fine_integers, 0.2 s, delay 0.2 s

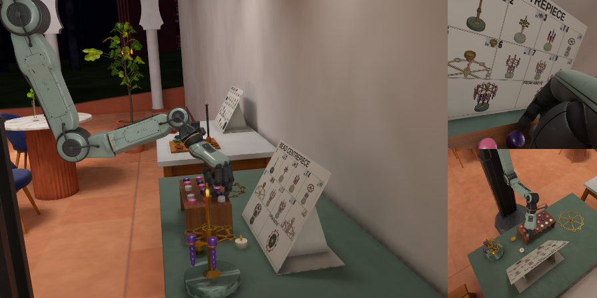R 611 -112 140, 2 -2 -100, 69 -72 3, 21, tips 19 28 149, 20 85 151, 8 52 89, -13 48 80. Camera 400 -1418 594, 17 96 -23, 98 -19 -5
61128,-11232,14017,28893,11680,150,2132,1904,2803,14886,1970,8458,15059,807,5231,8903,-1349,4821,7979

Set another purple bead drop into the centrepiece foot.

61147,-11266,13652,28900,11681,163,1845,1904,3003,14886,1970,8258,15059,796,5246,8931,-1349,4820,7989
